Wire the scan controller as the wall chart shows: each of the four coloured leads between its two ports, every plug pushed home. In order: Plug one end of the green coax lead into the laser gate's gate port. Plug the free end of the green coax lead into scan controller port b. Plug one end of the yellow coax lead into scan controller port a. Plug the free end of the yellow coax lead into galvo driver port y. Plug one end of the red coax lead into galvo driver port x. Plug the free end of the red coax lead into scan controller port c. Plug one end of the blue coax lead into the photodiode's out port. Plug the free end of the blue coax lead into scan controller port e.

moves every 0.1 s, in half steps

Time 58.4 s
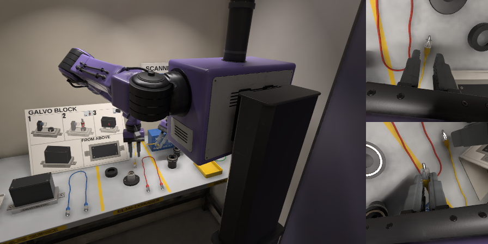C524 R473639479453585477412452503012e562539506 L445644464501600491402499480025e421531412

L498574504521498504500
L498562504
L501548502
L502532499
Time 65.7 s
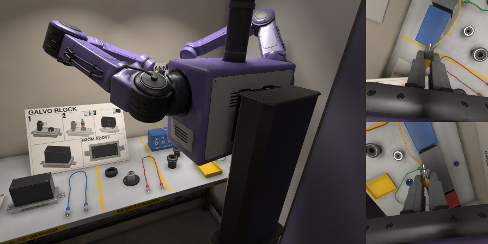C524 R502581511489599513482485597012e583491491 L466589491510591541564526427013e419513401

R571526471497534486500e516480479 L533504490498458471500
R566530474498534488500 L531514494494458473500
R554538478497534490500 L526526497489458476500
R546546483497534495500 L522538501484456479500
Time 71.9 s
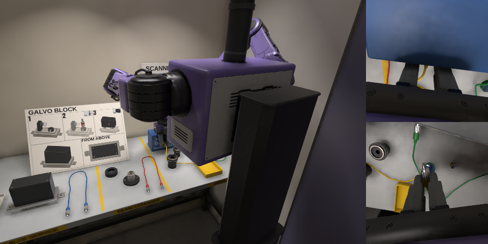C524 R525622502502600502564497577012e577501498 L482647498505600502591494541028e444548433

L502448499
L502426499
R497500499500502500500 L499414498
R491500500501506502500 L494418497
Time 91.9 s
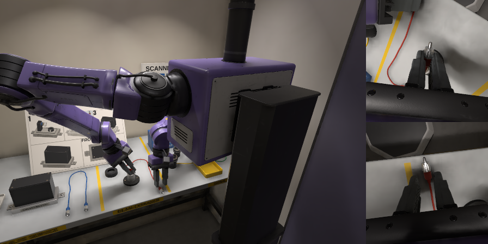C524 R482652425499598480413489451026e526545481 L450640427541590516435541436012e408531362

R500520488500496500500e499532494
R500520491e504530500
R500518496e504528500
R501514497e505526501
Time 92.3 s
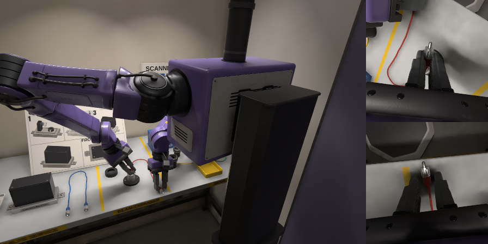C524 R482655423500598480414490450026e526549481 L450640427541590516435541436012e408531362

R500510500e506520503
hold
hold
hold
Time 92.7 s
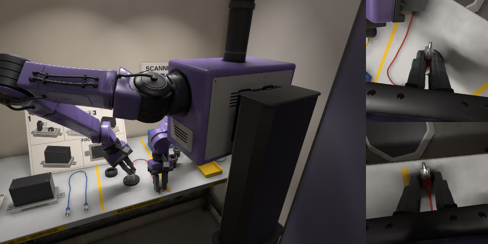C524 R482657423500598480414489450026e527552481 L450640427541590516435541436012e408531362

hold
R500500500500500500474
hold
hold
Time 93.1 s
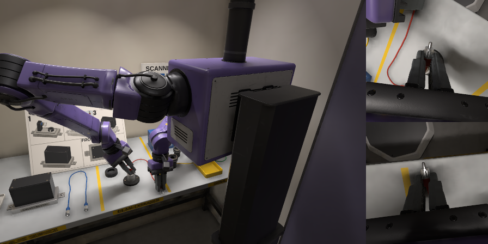C524 R482657423500598480414490450012e527552481 L450640427541590516435541436012e408531362

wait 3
R500488500
R500472500
R500444500
R501422502
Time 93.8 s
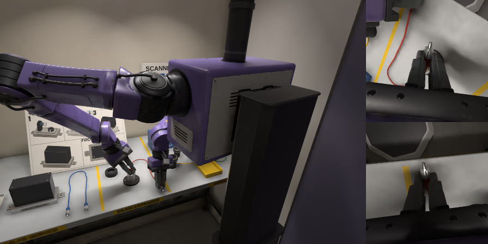C524 R481652423499598480414489450012e527549482 L450640427541590516435541436012e408531362

R503412501
R504416500
R503434498
R501452497
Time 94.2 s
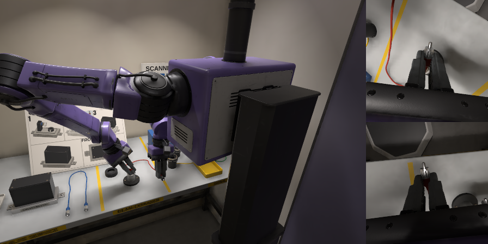C524 R482639423499598480414489450012e529541485 L450640427541590516435541436012e408531362

hold
hold
R500496500
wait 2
R504494507501504497500 L501492506499494498500
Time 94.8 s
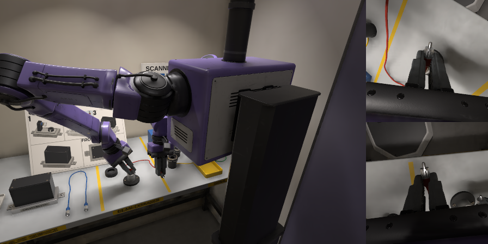C524 R482637423500598480414490450012e529539486 L450640427541590516435541436012e408531362

R507488517504508495500 L503484514499490498500
R515472535506516490500 L509466527496478498500
R523458552510522485500 L512450537494470497500
R528444569512528481500 L516436548493460495500
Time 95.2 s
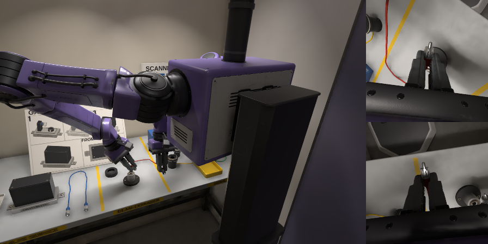C524 R484633427502598483411494455012e531535488 L451636430541589518442541430012e408529362

R531440579513532479500 L517428555492454493500
R536438583515536478500 L518426559492452493500
R539440584515536478500 L515426558492450493500
R540438583518536478500 L515426558493450492500
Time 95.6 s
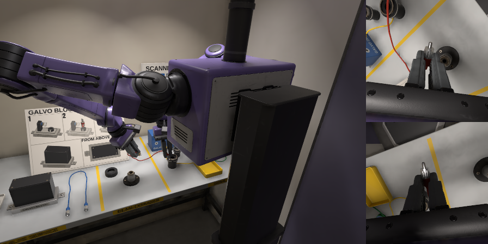C524 R489623440511599489404507473012e538527492 L454625438538589524463538415012e408524363

R539436581518536478500 L517424557492450491500
R538434582519536477500 L517424557494452490500
R536434583520536479500e536438502 L517422557494452490500e511460519
R534434584520536479500e536438498 L515422558496452489500e512458521
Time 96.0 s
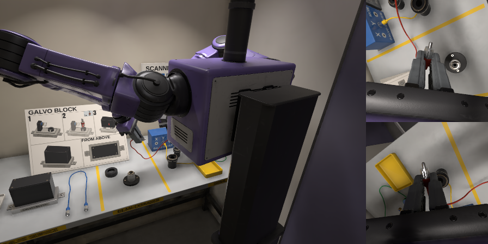C524 R495613453520598496402520494012e544518494 L457612447535588530489536407012e410518366

R535432581521534481500 L513424559495452487500
R536432583521536481500 L513426559494452485500
R536434583522536483500 L515430558494452485500
R536444583522542485500 L518440556495454487500
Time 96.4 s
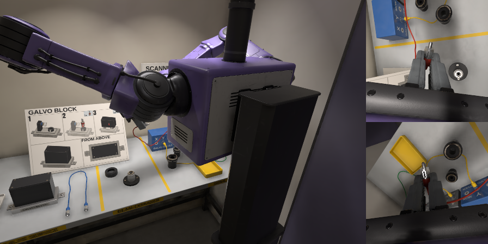C524 R501602466530596502406529515012e550508494 L459600457533587536517532407012e412512370

R535454577519544489500 L519452554493456488500
R533468569516548491500 L520470551492462491500
R533480562512548493500 L518484547489466493500
R530488557511550496500 L518494543489468493500
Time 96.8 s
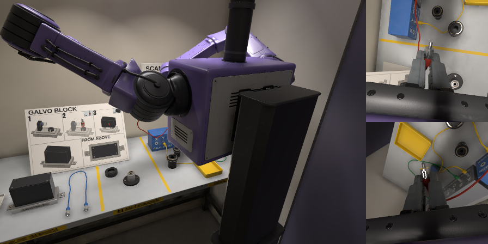C524 R506596477535594502414531541012e557504495 L463594465529587539539527412012e415506377

R529494555511550496500 L517498541490468494500
R529494555511550496500 L517500541490470494500
R529492555510548494500 L517498541490470494500
R529490555510548494500 L517500538490470494500
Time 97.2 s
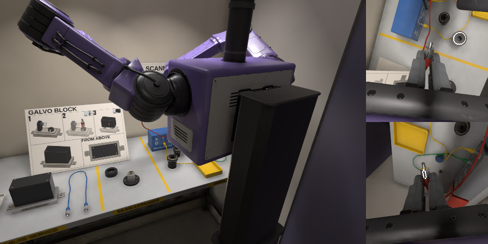C524 R511595486537593497430530565012e563504497 L466594472525589538555520419012e419503386

R529492555510548494500 L519500537490470494500
R530492552510548494500 L519502537491468496500
R530492552510548494500 L517502538491468496500e536480551
R530492552510548494500 L518500540493468495500e538482550
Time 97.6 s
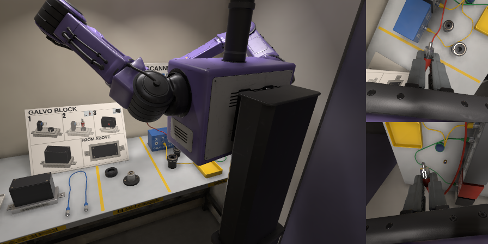C524 R516594494539592492451528582012e568504498 L469594478521590537568514428012e423500395

R529492555511548491500 L517500541493470495500e536486546
R527492556511548491500 L517498541493470495500e533490546
R527492556512548489500 L514500540493470495500e533492546
R527492556512548489500 L514500540493468495500
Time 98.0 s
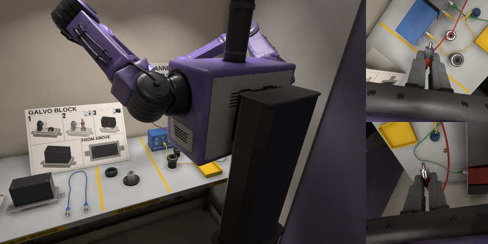C524 R520592502540591487476524594012e571504499 L472594484517591536580508441012e429498402

R528490553510546490500 L516502539493470495500
R525492548511542491500 L515502535495472496500
R521494541509534492500 L514500529495478496500
R516498528508526493500 L509500520496484498500
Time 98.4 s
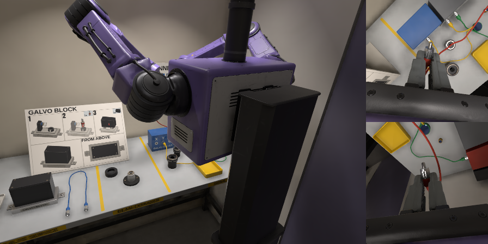C524 R524591510541589482501520598012e574504500 L474594491514592536588504454012e434497409

R510498517504516495500 L505500513499488498500
R505498509 L501500506
hold
L500498500500500500500
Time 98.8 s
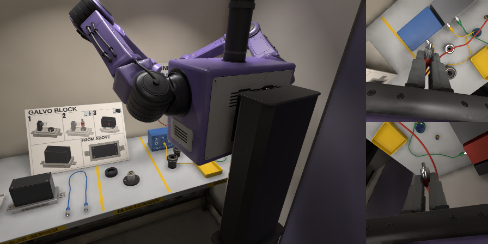C524 R525591513542589481508518598012e574505500 L475594492513592536591503458012e435497410

hold
hold
R500500500 L500500500
R500502500502502499500 L500502500498498501500
R500506500504506500500 L500506500497496499500
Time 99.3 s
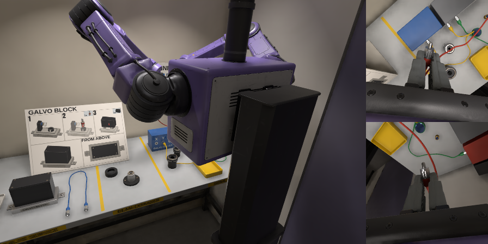C524 R525591513542589481508518598012e574505500 L475594492513593536591503458012e435497410

R497516499511512503500e502500499 L500516500495490499500
R495528499517520506500 L497526499491482496500
R493538500525528507500 L497534499488476495500
R490544499528534509500 L496538500487472494500
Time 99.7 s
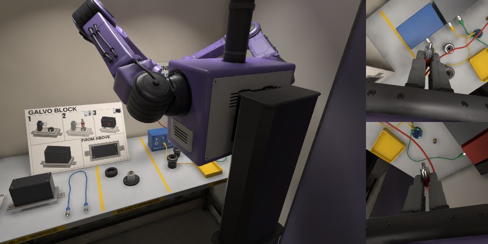C524 R525595513538591484517510598012e575505500 L475598492512594533594500465012e436499412

R490546499531536510500 L497542502485470495500
R490546499530538513500 L496544500485468495500
R491546500530540513500 L496546500486466496500
R493548500529540514500 L495546499486466496500
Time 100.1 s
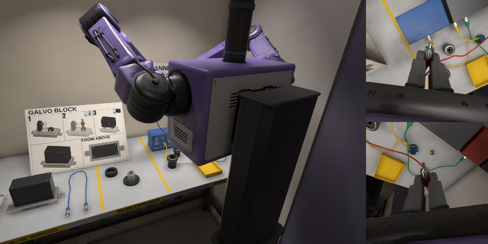C524 R523601512532594492534497594012e577507501 L474603493510596527598495480012e438502417

R493548500527540515500 L493546500486466496500e521518532
R492546498528540516500 L495546499486466496500
R490544499526540517500 L496544500486466496500
R490546499527540519500 L497544499487466498500
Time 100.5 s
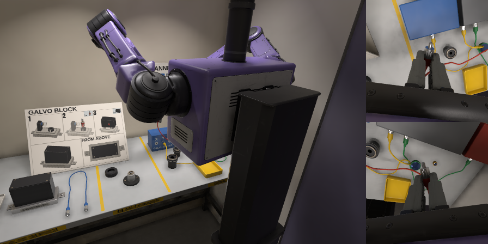C524 R521610512522597501557486581012e579508502 L474612493507598521600492502012e442505422

R490546499524542518500 L497544499486466499500
R490546499524542521500 L497544499486466499500
R488544500522542522500 L496544498487466501500
R489544501522540522500 L495544499488466500500
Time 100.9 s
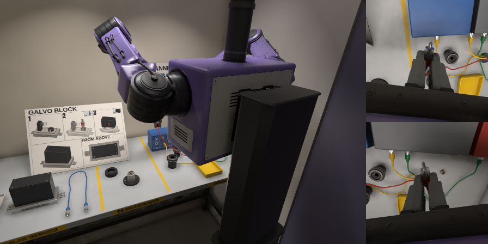C524 R520618512513599511575483564012e580511503 L473619493505599514597492521012e444510427

R493542500518536520500 L495540499489470501500
R493536500515532519500 L496536500491474500500
R495528499512526516500 L496528500494480501500
R496520500509518511500 L497522499496484500500
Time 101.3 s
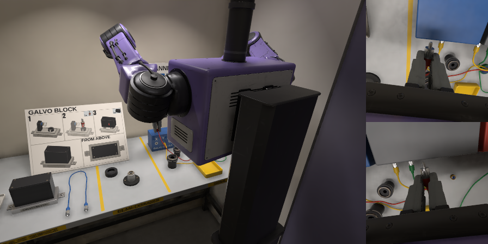C524 R518624512505598518587487547012e580514505 L472625494503600509593494536012e447514430

R498512501506512506500 L498514501496490500500
R498504501 L500506500
R500500500501502502500
R499500498
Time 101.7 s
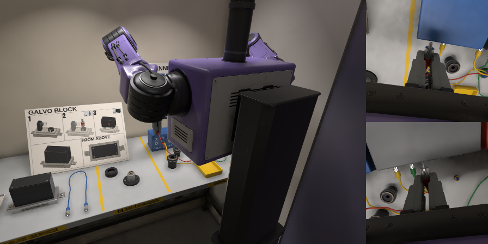C524 R518625513504598520590488542012e579515505 L472627494502600507591495541012e447516431

hold
hold
R506510494 L505508493
R513522490 L508522486
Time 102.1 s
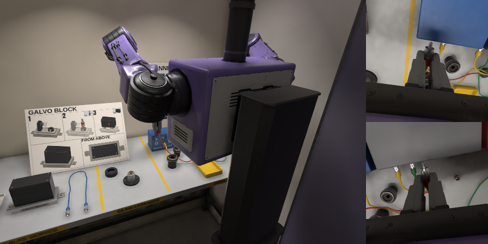C524 R518626512503598520590489542012e579515505 L472627493502600507591495541012e447515431

R521544484 L514544476
R525564483 L516564472503500501500e516522516
R521580488 L515580478e519538521
R515588494 L507586489e521550525
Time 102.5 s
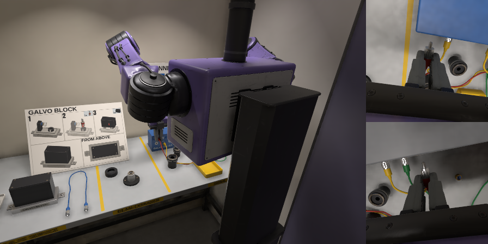C524 R521636510503598520590489542012e578520506 L475637489502600508591495540012e449519433

R505578501 L503576501
R499560505 L498560508
R494536513 L495536515
R491516517 L489518518
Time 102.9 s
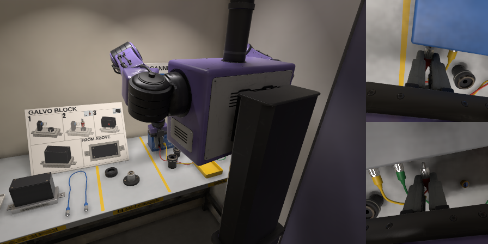C524 R521646511503598520590488542012e575527508 L474647491502600508591495540012e451527436

R490504519 L489506520
R490500522 L490502522
R490500519 L491500521
R490500519 L489498520
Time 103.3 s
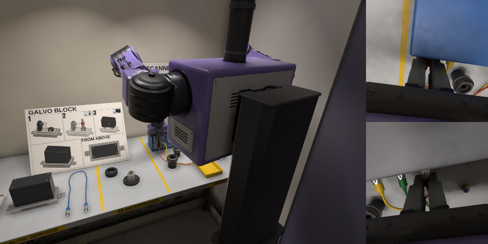C524 R520646513503598519590489542012e574528508 L473647493502600508591495541012e451530436

R491500517
hold
L491500517
hold
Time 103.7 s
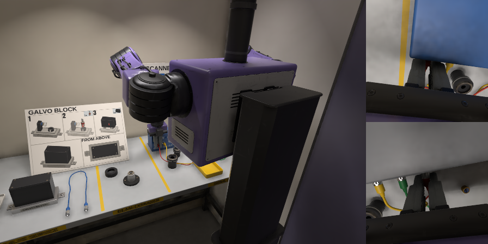C524 R520646514504598519590489542012e574529508 L473647494502600507591495540013e450531436

hold
hold
R491500517 L492498514
R489500520 L488498516
R488500523 L489498518
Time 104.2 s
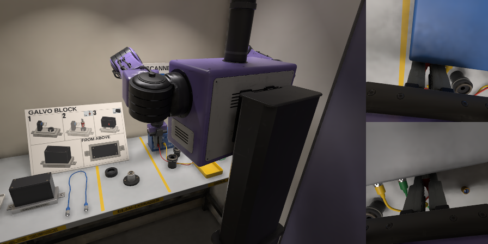C524 R520646515504598519590489542012e574529508 L473647494502600507591495540013e450531436

R491500517
R496500505 L494500506
R501500495 L498500497
R502500492e499488498 L500500496
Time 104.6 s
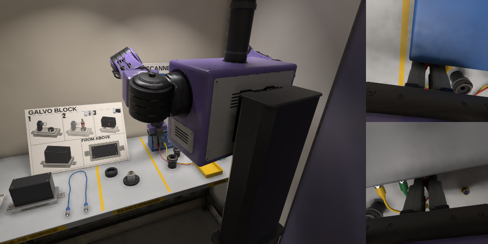C524 R520646515503598520590488542012e574529508 L473647494502600508591495540013e450531436

hold
hold
L500498496
hold
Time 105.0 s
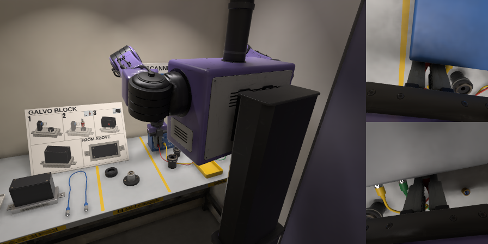C524 R520646515503598521590489542012e573528508 L473647494502600509591495540013e450530436

hold
R502500492499500498515 L500498496498498501515
hold
R501498495
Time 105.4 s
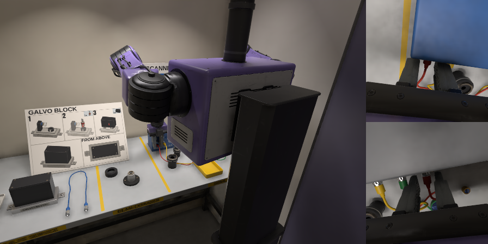C524 R520646514503598520590488542027e573528508 L473647493501600508591495541028e450530436

L500500500500500500500
R501492502 L501494502
R501480502 L501482502
R500456500 L500456500
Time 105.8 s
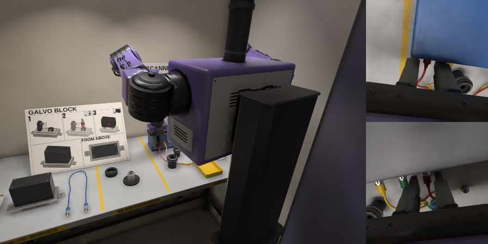C524 R520644514503598520590488542027e574527507 L473646494501600508591495541028e450529436

R502428499 L502428499
R497410499500498500504 L501408497500498500504
R494410497501494502500 L496406498500496500500
R486426496502484503500 L490418494500492500500e492434474
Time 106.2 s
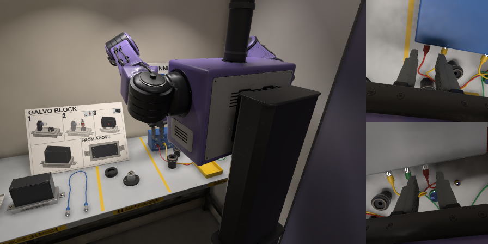C524 R519631514502598521589489544031e578519506 L473632494501600509591495542032e449520433

R477448492505474504500 L482436492503486501500
R467464491507464505500 L472450488504478502500
R459474489510458506500 L468456484504474502500
R454478487513454506500 L467458482505470501500
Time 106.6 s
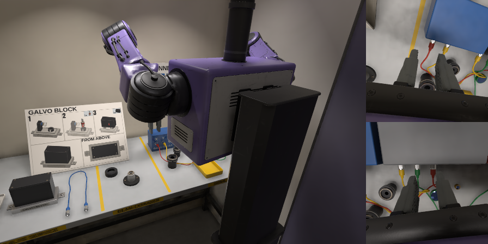C524 R515625512495597524580489559031e579514505 L469624492499599511585495552032e448511429

R453478486515454505500 L466458480505470501500
R454478487515452505500 L467460478505470501500
R454478487516452504500 L467460478505470501500
R454478487516452504500 L468460479505470501500
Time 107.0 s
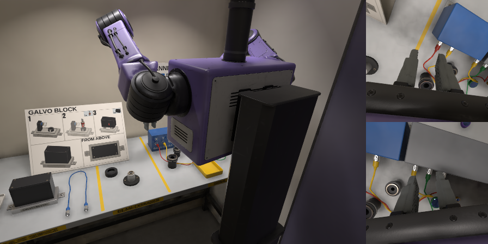C524 R507622510486594530562485577031e577511503 L463617489497599514576494565032e446504424

R455478486519454505500 L468460481505470501500
R456478488521456504500 L466458480507470500500
R455478486521456504500 L468458479507470500500
R455478486523456503500 L468456479507470500500
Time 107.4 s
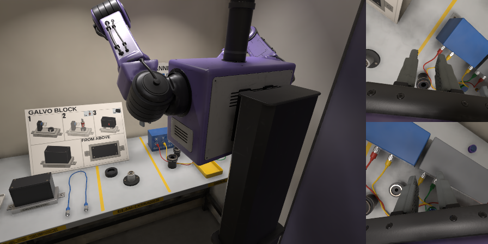C524 R501618509475590535541477588031e573509502 L458610486494598517564491577032e446497419

R454476487524454502500 L467458478507470500500
R454476487526456501500 L468458479506470499500
R454476487526456501500 L468460481506472499500
R453478486526458501500 L467460482506472499500e508466466
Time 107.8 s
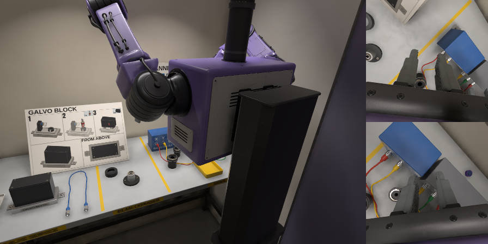C524 R494615507467585540522466591031e569506500 L453605484491598519552488585032e445491413

R454478487528458500500 L465462483507472500500e511468466
R455478486530460499500 L465460483509470500500
R457476485530460499500 L467462482509470500500
R460478486529464498500e465482479 L469464483508474498500
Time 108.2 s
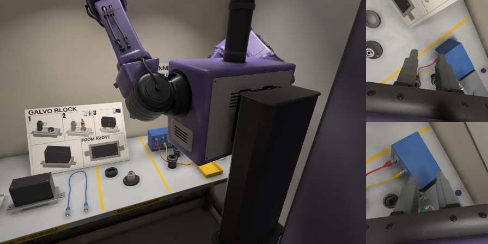C524 R486611505456578544499450587031e564504497 L447597481488597523536483592032e447486407

R465482488524470498500e468484479 L472468484506478499500
R473486493521476500500 L479474487504482500500
R481490495514484501500 L486482492504486500500
R489494497509490500500 L493490495
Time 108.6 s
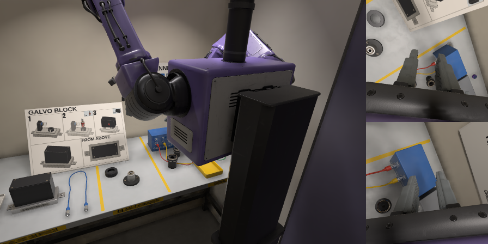C524 R482609504451573547487441580031e559502494 L443593479486596524526480594032e447483403

hold
hold
hold
hold
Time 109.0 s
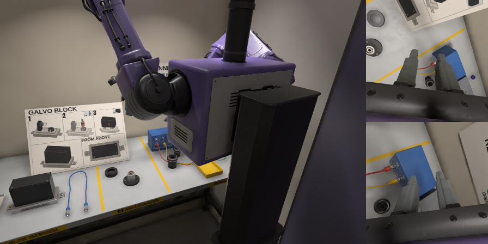C524 R481609503451573547486440579031e558502494 L443593479486596525525479594032e447483402

B501500506
B502500517
B503500531
L495500499 B504500544
